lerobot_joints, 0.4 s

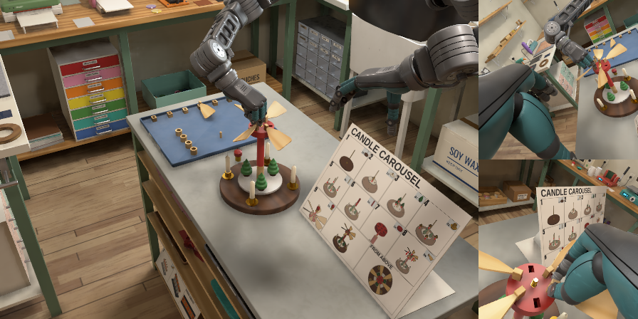R joints 55 26 -70 82 100 -84 -66, 435 -32 259, -21 -6 -98, -47 88 5, 0, tips 15 38 125, 16 56 126, 7 44 66, -10 42 59. L joints 43 103 -48 120 137 -53 -62, 400 344 461, 7 -16 -98, -40 90 -18, 96, tips 15 12 123, 21 -106 124, 4 -106 125, -13 -107 122. Torso joints 686. Base. Camera 1013 968 956, -38 -72 -58, -88 47 -1
{"right_j1.pos": 55.3, "right_j2.pos": 25.6, "right_j3.pos": -69.9, "right_j4.pos": 81.9, "right_j5.pos": 100.3, "right_j6.pos": -83.8, "right_j7.pos": -65.9, "right_grip.pos": 0, "right_thumb_x.pos": 14.8, "right_thumb_y.pos": 37.7, "right_thumb_z.pos": 124.7, "right_index_x.pos": 15.9, "right_index_y.pos": 56.4, "right_index_z.pos": 125.9, "right_middle_x.pos": 6.8, "right_middle_y.pos": 44.2, "right_middle_z.pos": 66.0, "right_ring_x.pos": -9.7, "right_ring_y.pos": 41.5, "right_ring_z.pos": 58.9, "left_j1.pos": 43.1, "left_j2.pos": 102.8, "left_j3.pos": -47.6, "left_j4.pos": 120.2, "left_j5.pos": 137.0, "left_j6.pos": -52.8, "left_j7.pos": -62.3, "left_grip.pos": 100, "left_thumb_x.pos": 15.1, "left_thumb_y.pos": 12.0, "left_thumb_z.pos": 123.1, "left_index_x.pos": 21.1, "left_index_y.pos": -105.7, "left_index_z.pos": 124.2, "left_middle_x.pos": 4.0, "left_middle_y.pos": -106.2, "left_middle_z.pos": 125.3, "left_ring_x.pos": -12.5, "left_ring_y.pos": -106.9, "left_ring_z.pos": 121.5, "t1.pos": 685.7, "forward.pos": 0.0, "left.pos": 0.0, "turn_left.pos": 0.0}

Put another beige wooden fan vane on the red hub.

{"right_j1.pos": 54.8, "right_j2.pos": 24.9, "right_j3.pos": -70.4, "right_j4.pos": 80.4, "right_j5.pos": 99.4, "right_j6.pos": -83.5, "right_j7.pos": -66.7, "right_grip.pos": 0, "right_thumb_x.pos": 15.2, "right_thumb_y.pos": 44.5, "right_thumb_z.pos": 123.0, "right_index_x.pos": 16.6, "right_index_y.pos": 50.3, "right_index_z.pos": 123.5, "right_middle_x.pos": 6.7, "right_middle_y.pos": 44.1, "right_middle_z.pos": 65.8, "right_ring_x.pos": -9.7, "right_ring_y.pos": 41.0, "right_ring_z.pos": 59.6, "left_j1.pos": 43.1, "left_j2.pos": 102.8, "left_j3.pos": -47.6, "left_j4.pos": 120.2, "left_j5.pos": 137.0, "left_j6.pos": -52.8, "left_j7.pos": -62.3, "left_grip.pos": 100, "left_thumb_x.pos": 15.0, "left_thumb_y.pos": 12.0, "left_thumb_z.pos": 123.1, "left_index_x.pos": 21.1, "left_index_y.pos": -105.6, "left_index_z.pos": 124.2, "left_middle_x.pos": 4.0, "left_middle_y.pos": -106.2, "left_middle_z.pos": 125.3, "left_ring_x.pos": -12.6, "left_ring_y.pos": -106.9, "left_ring_z.pos": 121.5, "t1.pos": 685.7, "forward.pos": -0.2, "left.pos": 0.0, "turn_left.pos": 0.0}
